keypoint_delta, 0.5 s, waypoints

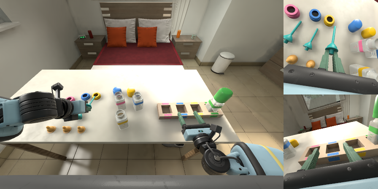R 228 438 253, -7 18 98, 100 0 7, 72. L -266 405 262, 6 85 52, 99 -13 10, 13. Base. Head 0 49. Camera 512, 0 75 66, 100 0 0

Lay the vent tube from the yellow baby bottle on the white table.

R597502504505501502505501498 L487558487495481526504473537 B500500500
